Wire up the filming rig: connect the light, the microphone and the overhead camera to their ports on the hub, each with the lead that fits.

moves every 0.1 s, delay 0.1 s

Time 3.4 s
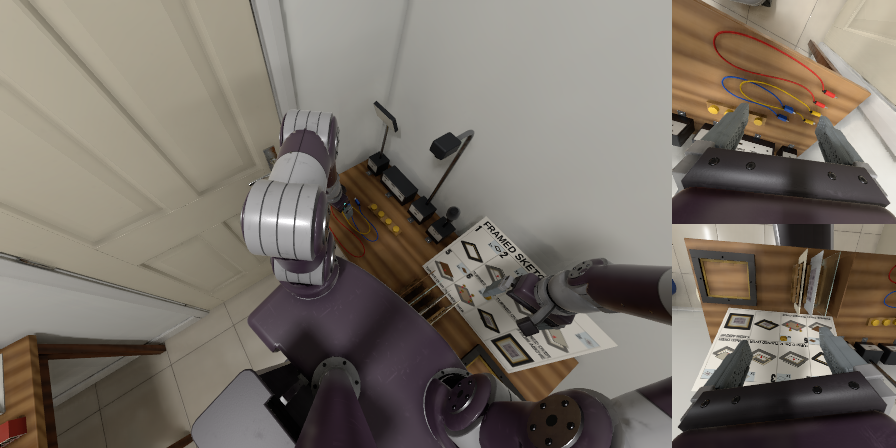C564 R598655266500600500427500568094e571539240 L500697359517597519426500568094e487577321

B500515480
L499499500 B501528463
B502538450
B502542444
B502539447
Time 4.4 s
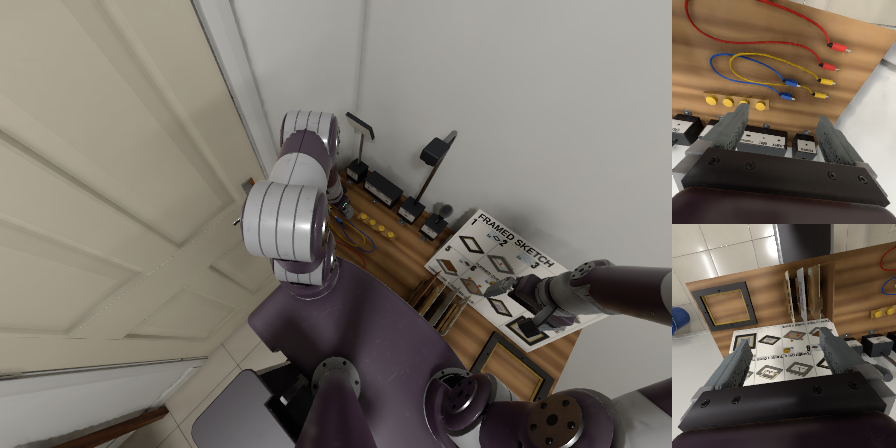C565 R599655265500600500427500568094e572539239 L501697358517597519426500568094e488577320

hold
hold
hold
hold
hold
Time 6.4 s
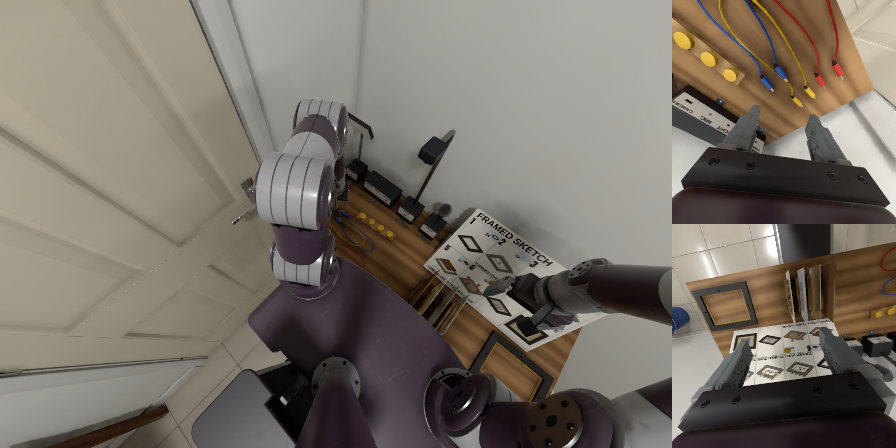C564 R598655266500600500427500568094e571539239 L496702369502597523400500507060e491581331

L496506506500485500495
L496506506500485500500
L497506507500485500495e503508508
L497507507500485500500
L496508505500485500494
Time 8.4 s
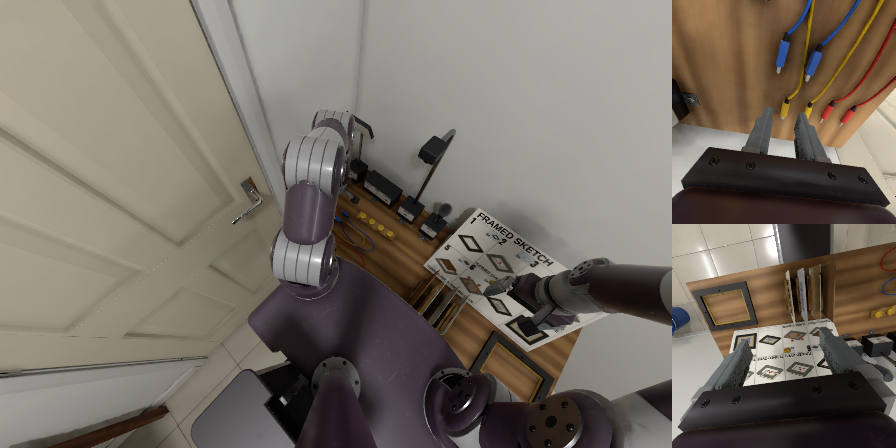C565 R598654266500600500427500568094e571539239 L492723381485598514432500427033e496601350

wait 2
L499500499
L499502499
L499504499
L498504500501500500500
L498504501
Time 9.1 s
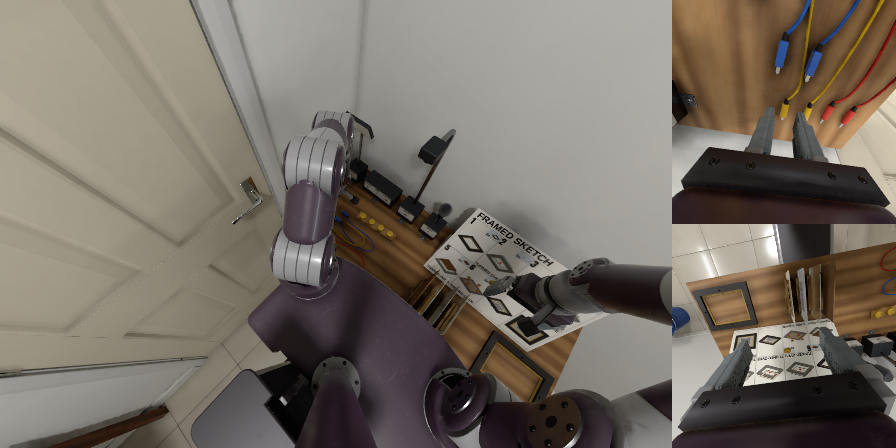C565 R598654266500600500427500568094e571539239 L491724381485598514432500427028e496602350

L498504500
L498504500
L498504500
L498504500
L498504501
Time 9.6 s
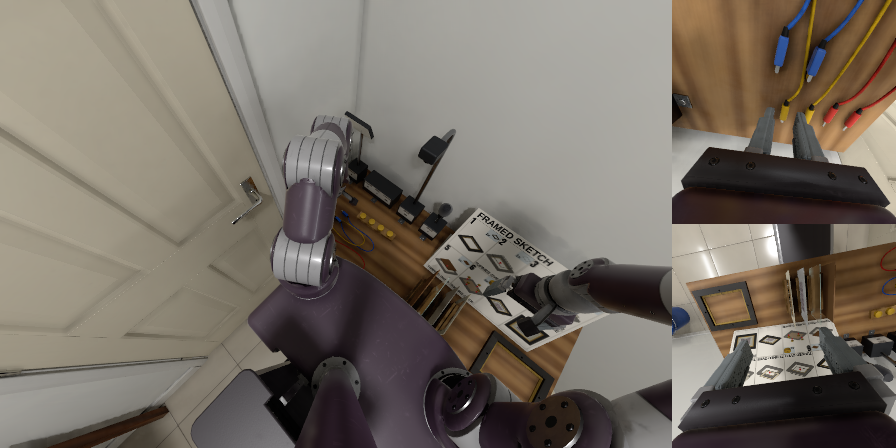C565 R598654266500600500427500568094e571539239 L490727381485598514432500427028e495605350

L498504501
L498504500
L499503500
L499503500
L498504501
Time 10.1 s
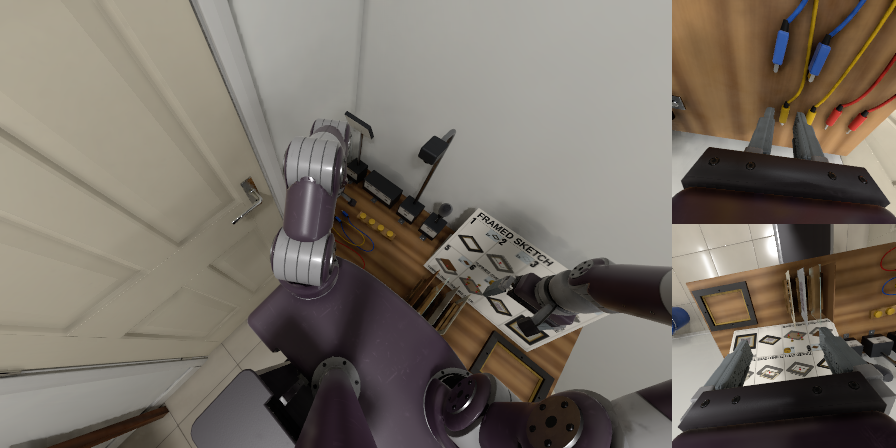C565 R598654266500600500427500568094e571539239 L489730382485598514432500427028e494608351

L498503501
L500501499
hold
L500500499
L500501499
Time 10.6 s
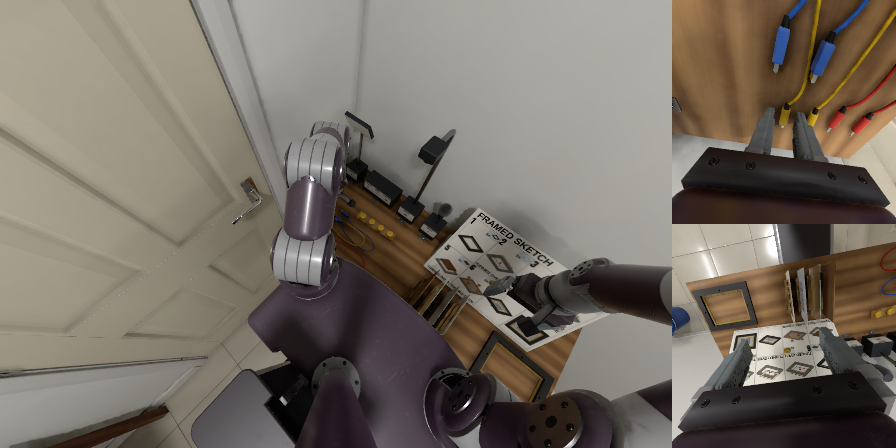C565 R598654266500600500427500568094e571539239 L489731382485598515432500427028e494609351

hold
hold
L500500499
hold
L500500499
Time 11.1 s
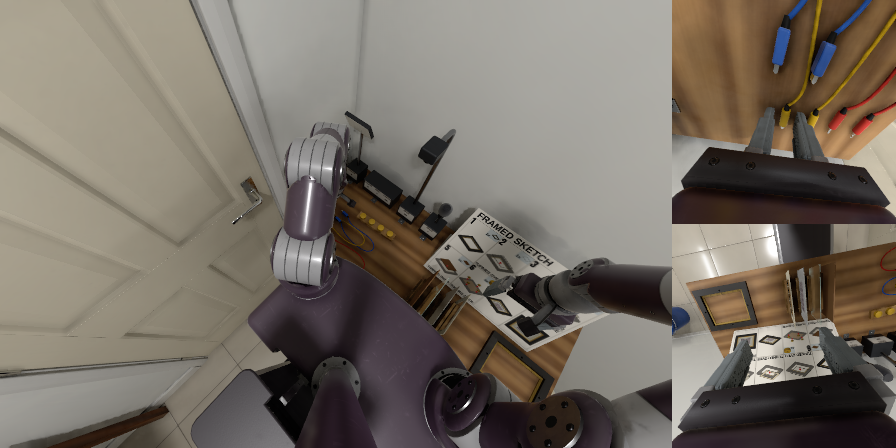C565 R598654266500600500427500568094e571539239 L489732382485598515432500427028e494610351

L500500499
hold
L499500500
L499500500
L499500499
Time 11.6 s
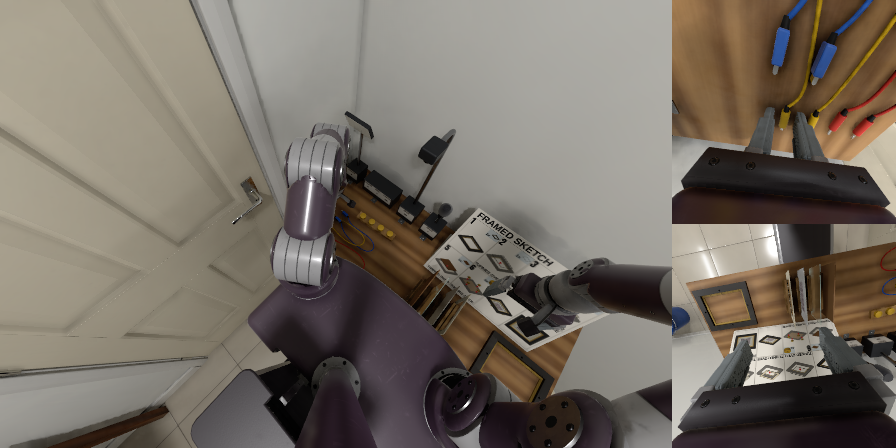C565 R598654266500600500427500568094e571539239 L489733383485598515432500427028e494611351

L500500499
hold
L500500499
hold
L500500499
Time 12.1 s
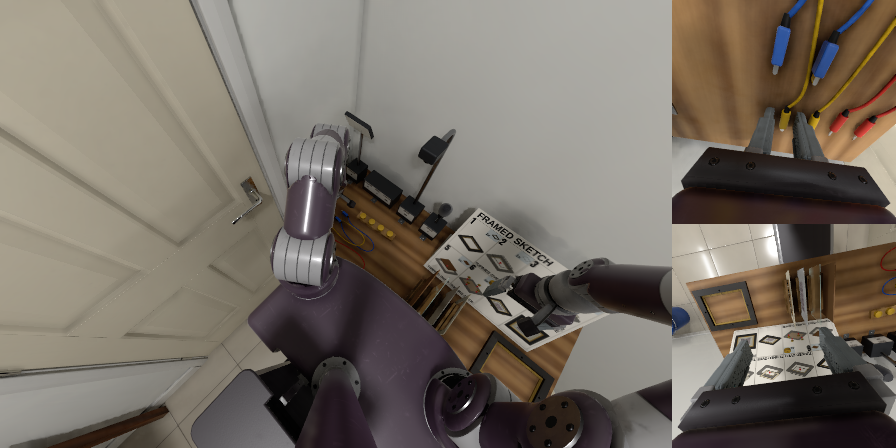C565 R598654266500600500427500568094e571539239 L489733383485598515432500427028e494611351

L500500499
L500500499
L500500499
L500500499
hold
L500499499
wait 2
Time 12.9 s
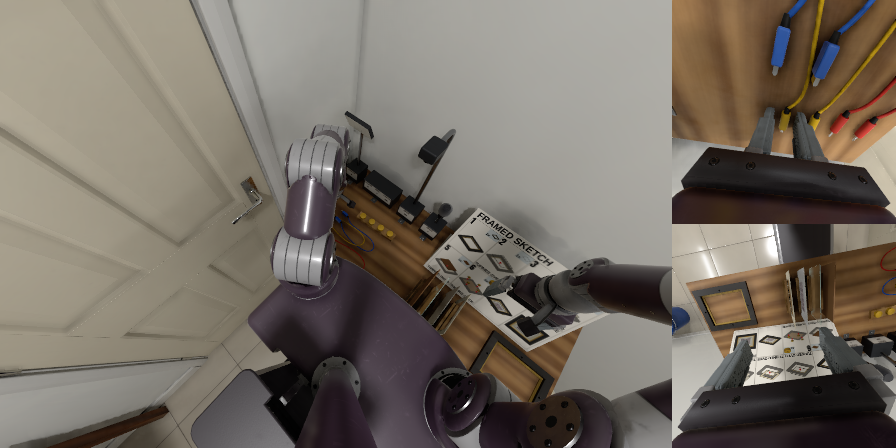C565 R598654266500600500427500568094e571539239 L489734383485598514432500427028e494612352

hold
hold
hold
hold
L500498499
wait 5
L499499498
hold
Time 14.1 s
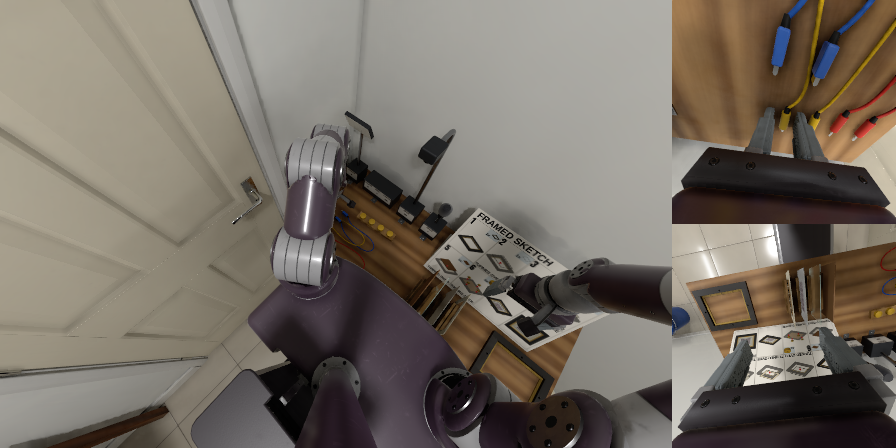C565 R598654266500600500427500568094e571539239 L489733383485598515432500427028e494611351

hold
hold
L501499498500501500494
L501499497500501500472
hold
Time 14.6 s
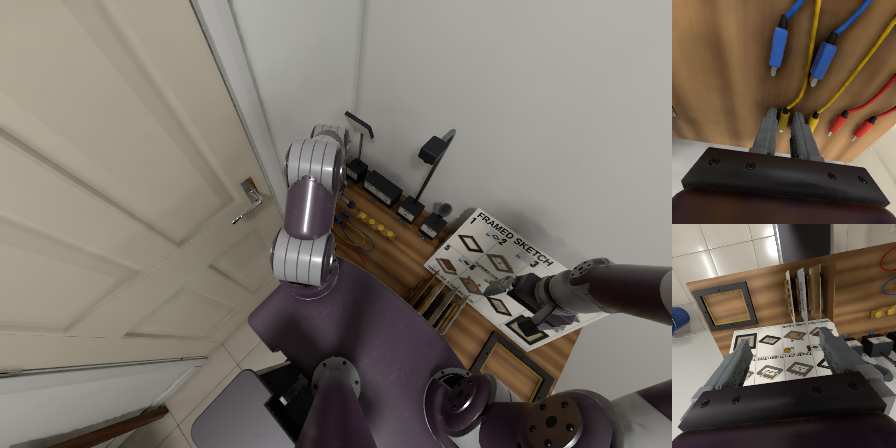C565 R598654266500600500427500568094e571539239 L489733382485598515431500428011e494611351

hold
hold
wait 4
L500493498
L500486498500502500500
L502479499500504500500
